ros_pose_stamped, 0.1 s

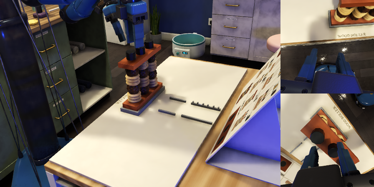R 613 105 236, 0 1 -100, -96 28 0, 42. L 446 218 183, 42 0 -91, 0 -100 0, 41. Base. Camera 1271 -483 559, -64 58 -50, 70 71 -7
right_pose: {position: {x: 0.6135, y: 0.1049, z: 0.2355}, orientation: {x: -0.602, y: 0.799, z: 0.003, w: 0.001}}
right_gripper: {position: 0.0417}
left_pose: {position: {x: 0.4459, y: 0.2176, z: 0.1826}, orientation: {x: 0.976, y: 0.002, z: 0.216, w: 0.000}}
left_gripper: {position: 0.0414}
base: {forward: 0.0000, left: 0.0000, turn_left: 0.000}

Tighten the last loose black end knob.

right_pose: {position: {x: 0.6187, y: 0.0836, z: 0.2352}, orientation: {x: -0.646, y: 0.763, z: -0.001, w: -0.002}}
left_pose: {position: {x: 0.4457, y: 0.2178, z: 0.1826}, orientation: {x: 0.977, y: 0.003, z: 0.215, w: -0.001}}
base: {forward: 0.0001, left: 0.0001, turn_left: 0.000}
